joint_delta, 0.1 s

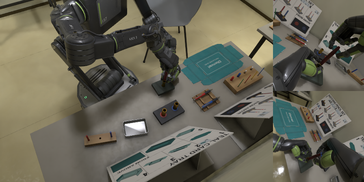R joints 112 30 -112 113 66 -61 78, 484 -48 893, 0 0 -100, 97 26 0, 11, tips 15 28 124, 15 65 125, 6 44 74, -10 40 66, -21 39 60. L joints 18 19 -33 105 50 -35 55, 485 -44 808, 0 -95 -31, -100 0 0, 5, tips 15 -32 124, 15 -61 125, 6 -43 74, -10 -40 66, -22 -39 60. Torso joints 308. Base. Camera 714 -633 1640, -31 45 -84, 80 60 3

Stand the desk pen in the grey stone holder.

R500500500500500500500499t500500500i500501500m500500500r500500500l501500499 L500500500500500500500495t500496500i501505500m500500500r500500500l500500500 B500500500
